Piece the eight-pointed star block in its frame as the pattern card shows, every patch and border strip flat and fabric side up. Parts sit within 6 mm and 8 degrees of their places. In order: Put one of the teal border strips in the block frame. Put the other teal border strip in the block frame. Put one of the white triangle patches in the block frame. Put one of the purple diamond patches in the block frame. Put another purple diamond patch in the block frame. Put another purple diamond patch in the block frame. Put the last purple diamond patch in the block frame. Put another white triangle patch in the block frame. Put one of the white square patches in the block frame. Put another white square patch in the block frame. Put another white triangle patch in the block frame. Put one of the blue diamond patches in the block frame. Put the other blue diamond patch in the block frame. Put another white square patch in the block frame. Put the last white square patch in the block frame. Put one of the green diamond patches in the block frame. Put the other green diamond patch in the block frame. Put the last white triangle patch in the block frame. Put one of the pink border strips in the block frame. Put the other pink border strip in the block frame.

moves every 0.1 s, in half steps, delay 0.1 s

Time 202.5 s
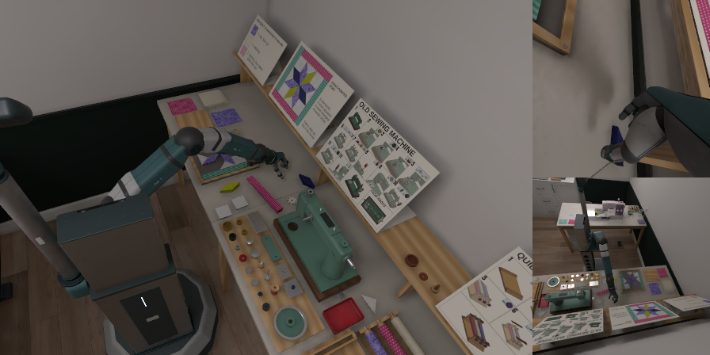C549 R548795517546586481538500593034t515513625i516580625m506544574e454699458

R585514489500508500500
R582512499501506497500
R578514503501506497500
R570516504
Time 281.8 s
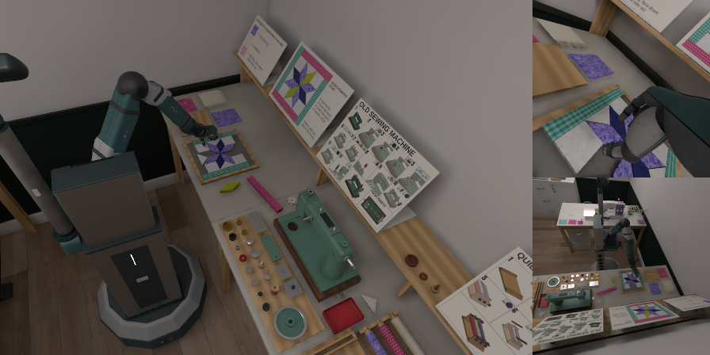C549 R451793563498599512571493570033t515514624i515581625m506544575e402671494

R484498538492474486500
R484496538494472485500
R484496538493472484500
R484496538493474484500
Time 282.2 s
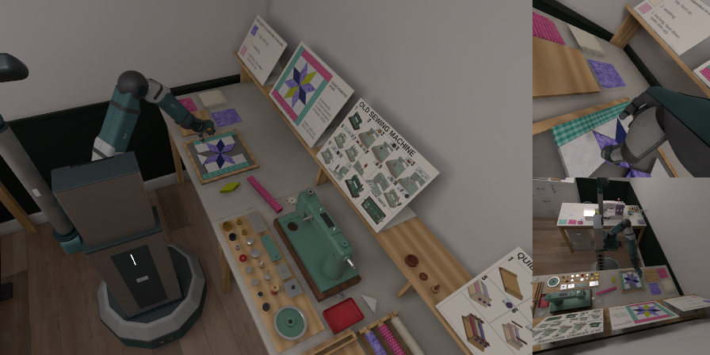C549 R448792571507600507555490583035t515512624i515581625m506544575e401672498

R484498538494474485500
R484498538493474484500
R483498536493474484500
R483496536493474484500
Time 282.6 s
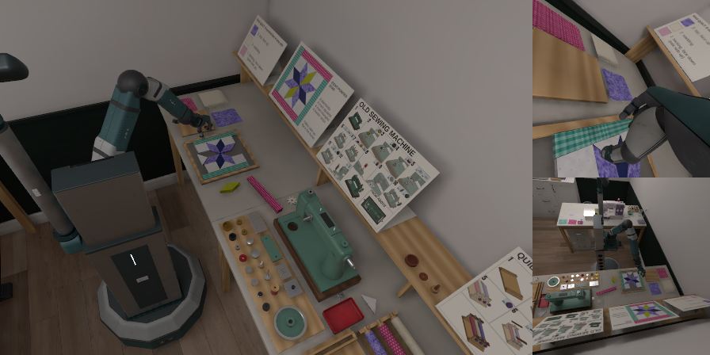C549 R446792578518598503537490593035t515512624i515581625m506544575e400674501

R481496537493474484500
R482496539495474483500
R483498536495474483500
R483498536495474483500
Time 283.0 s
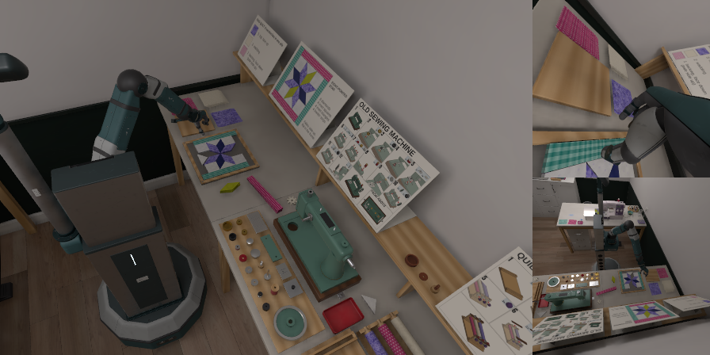C549 R443791586529596503517491598035t515512624i515581625m506544575e398676504

R481500537494474481500
R483500536494474481500
R485500535494474481500
R485498535495476483500
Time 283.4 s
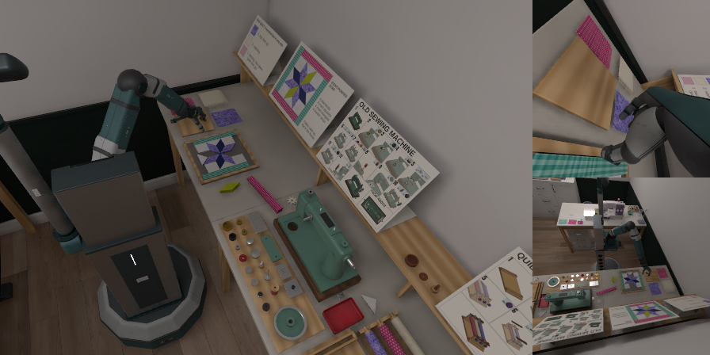C549 R441791593541591506497495600035t515512624i515581625m506544575e397678508

R484498533495478483500
R486498528495480485500
R489498520497486488500
R492498512499490494500
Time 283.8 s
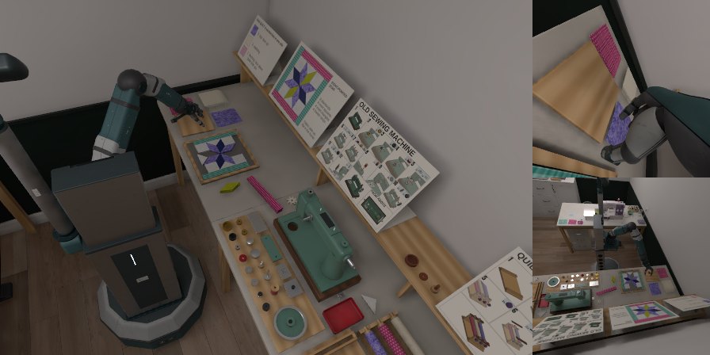C549 R438790599550586509483500598035t515512624i515581625m506544575e396680510

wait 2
R500500500500500500500
hold
B498500500
B492500501
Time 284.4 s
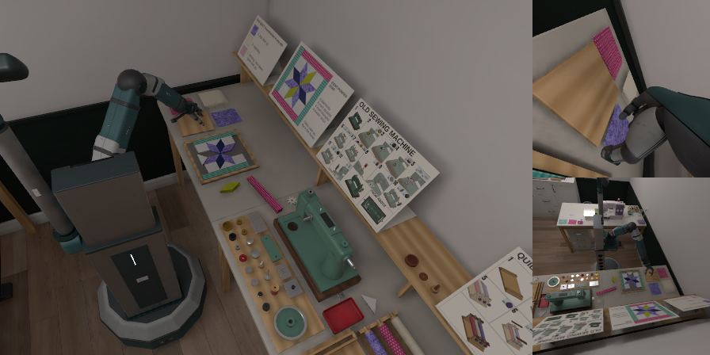C549 R438790600551586510481500598035t515512624i515581625m506544575e396680510

B483500501
B473500501
B464500500
B456500501
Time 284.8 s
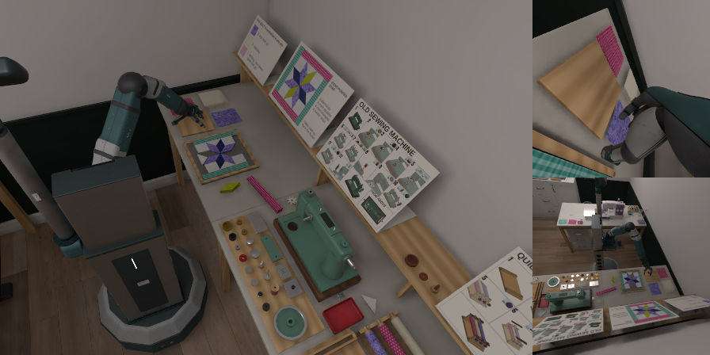C549 R441790593551586510481500598035t515512624i515581625m506544575e400680501

B448500501
B441500501
B436500501
B432500502
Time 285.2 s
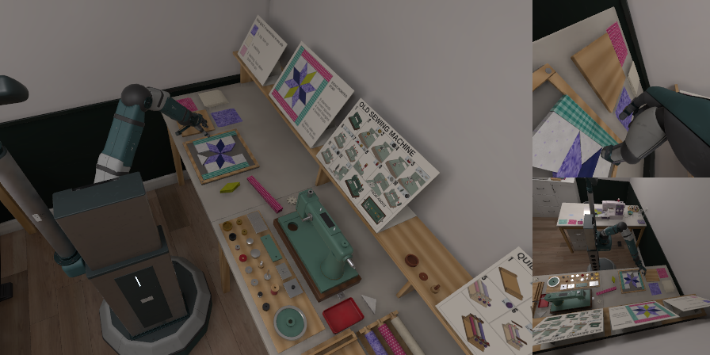C549 R450790572551586510480500598035t515512624i515581625m506544575e409680480

B429500502
B427500502
B428500502
B429500502
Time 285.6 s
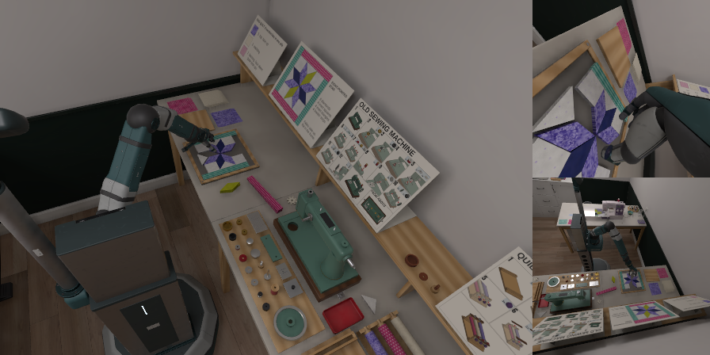C549 R461790545551586510480500598035t515512624i515581625m506544575e421680452

B432500501
B435500501
B441500501
B447500501
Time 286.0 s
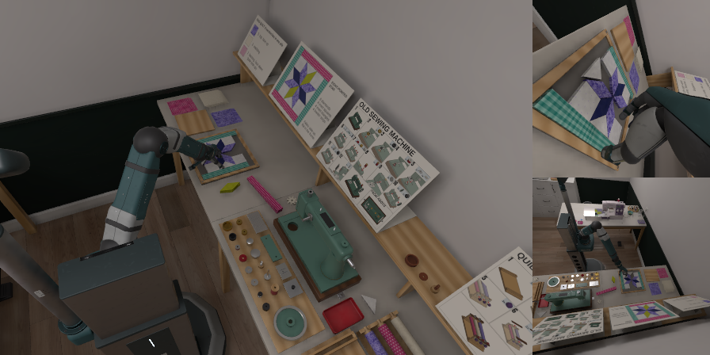C549 R472790520550586510480500598035t515512624i515581625m506544575e432680428

B455500501
B463500501
B472500501
R499502503 B481500501
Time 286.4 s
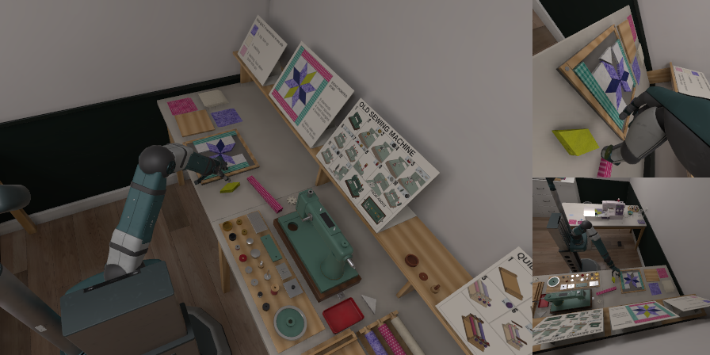C549 R479790504550586511479500598035t515512624i515581625m506544575e438680413

B491500500
hold
hold
hold
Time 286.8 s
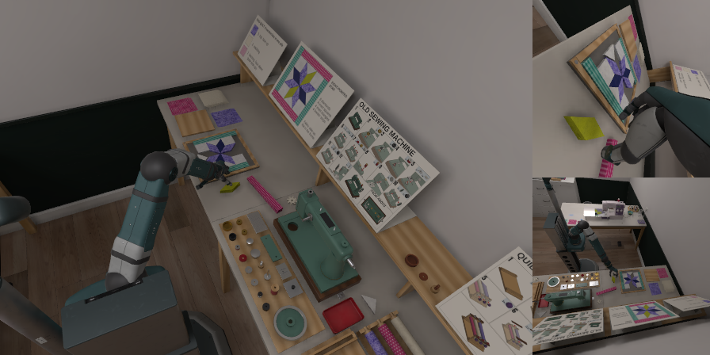C549 R480790501550586511479500598035t515512624i515581625m506544575e439680411

hold
R501508502
R502518504
R502530505499502503500
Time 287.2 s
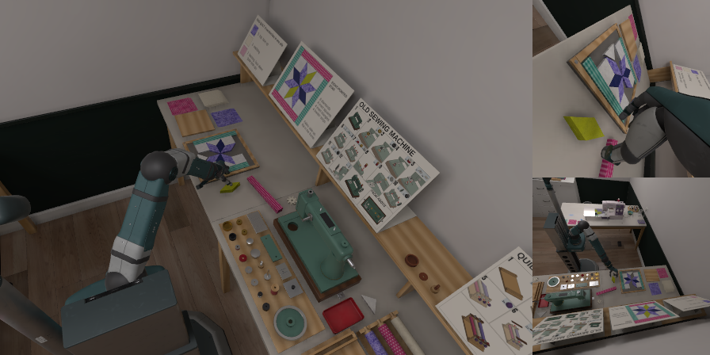C549 R480791501550586511479500598035t515512624i515581625m506544575e440681412

R502538505500504504500
R502542504
R501542502
R500532500
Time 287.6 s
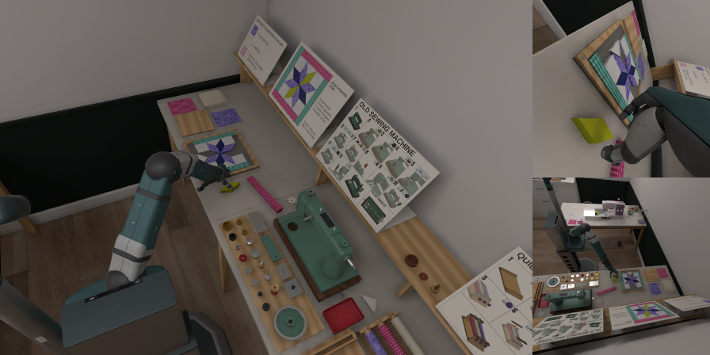C549 R481799502549587509481500598035t515512624i515581625m506544575e442686416

R500522500
R500512500
R500508500
R500506500
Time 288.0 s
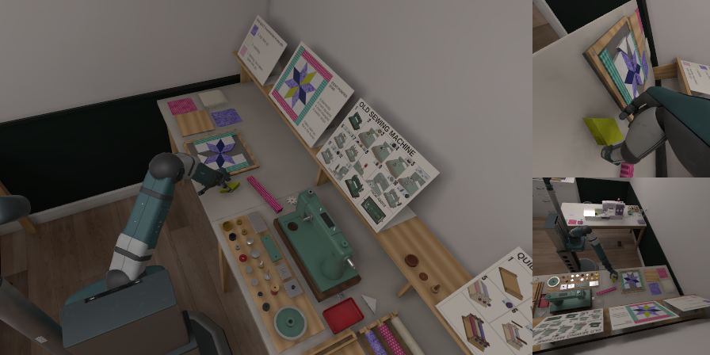C549 R481803502549587509481500598035t515512624i515581625m506544575e442688418

R499506498
R498506501
R498504501
hold
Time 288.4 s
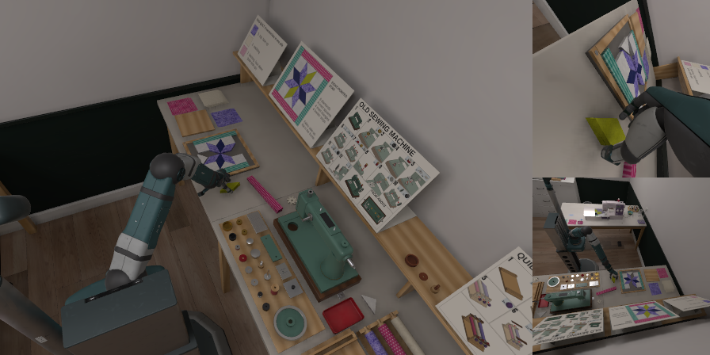C549 R480805502549587510481500598035t515512624i515581625m506544575e442689418

R500502500
hold
R500500500
hold
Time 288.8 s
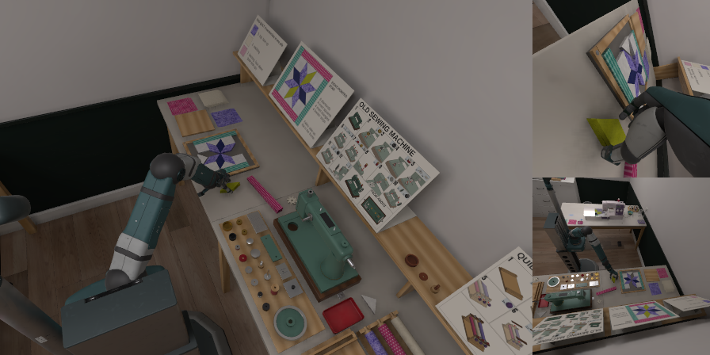C549 R480805502549587510481500598035t515512624i515581625m506544575e442689419

R501500497
R501502497t500506500i500495500
R501502497
Rt500506500i500495500
Rt500504500i500495500
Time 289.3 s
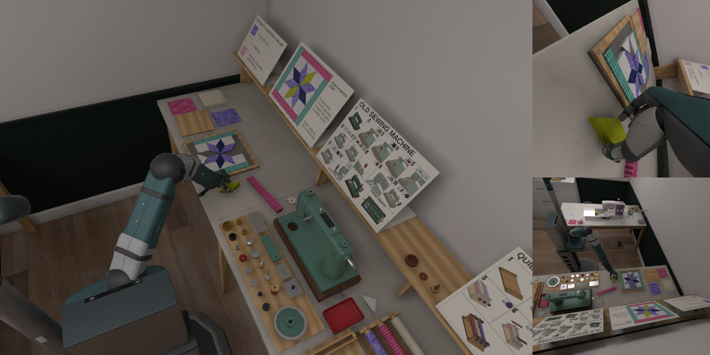C549 R481805502549587510481500598027t515518624i515577625m506544575e443689418

Rt500504500i500495500
Rt500504500i500495500
Rt500501500i500499500
Rt500503499i500497499m500500498
Rm500500497
Rt500505499i500495499m500500497
Ri501495500m500500497
Rm500500497
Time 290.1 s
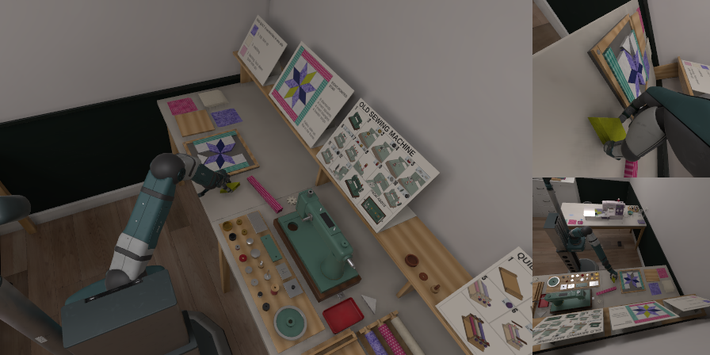C549 R481805502549587509481500598023t515520624i515573625m506544571e443689418

R500498500
R500494500
R500492500
R500488500
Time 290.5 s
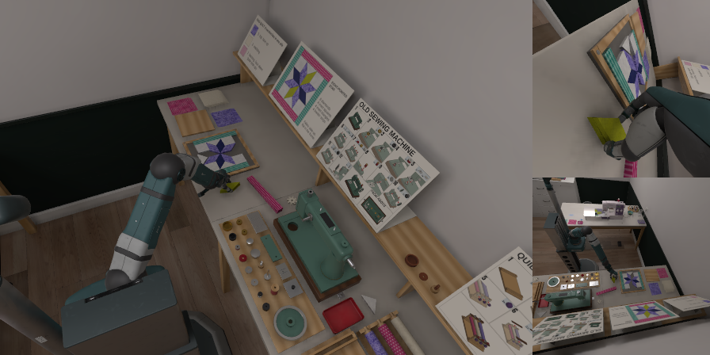C549 R481805502549587509481500598023t515520624i515573626m506544569e442688418

R500478496
R501466488500502500500
R507452475498504501500
R514442463498506501500
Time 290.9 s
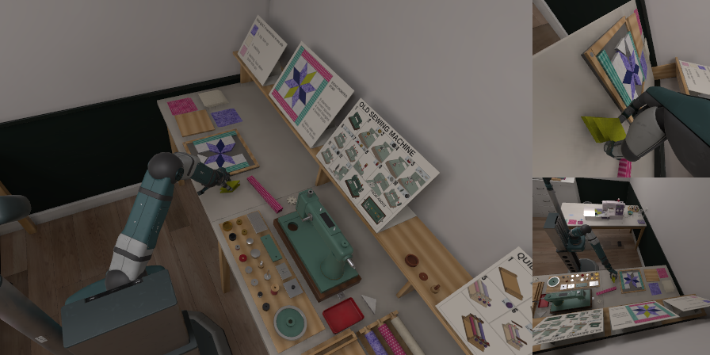C549 R481799500549587509482500598023t515520624i515573626m506544569e441683414

R521448445500508500500
R525460428500510500500
R525470419500512500500
R525474417500512500500
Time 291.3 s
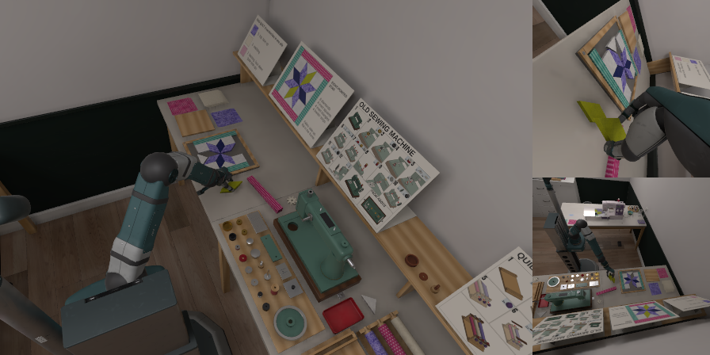C549 R485789488549587506488500599023t515520624i515573626m506544569e440674403

R528480415498512501500
R531486412498514501500
R537492411498516501500
R540496412499516498500
